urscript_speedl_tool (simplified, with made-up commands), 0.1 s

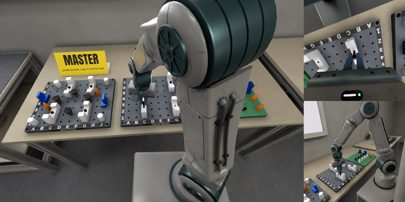R -40 554 389, -1 100 0, -99 -1 16, 11. Base. Head -1 54. Camera 645, 0 81 58, 100 0 0

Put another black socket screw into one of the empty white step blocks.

speedl(in_tool([0.001, 0.001, 0.024, 0.00, 0.00, 0.00]), a=5)
rq_move(254)
set_base([0.000, 0.000, 0.00])
set_head([0.00, 0.00])
